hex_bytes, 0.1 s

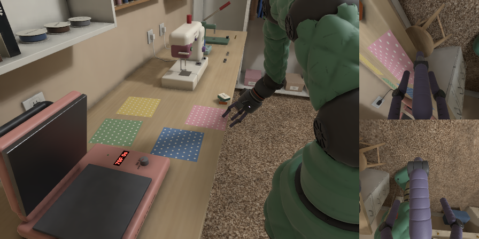R 588 319 867, 0 100 0, 88 0 47, 102. L 216 548 820, -54 83 16, 79 56 -23, 48. Camera 553, 0 56 83, 100 0 0

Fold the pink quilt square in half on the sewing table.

80080080080080080000180380E80E80180380E9F1
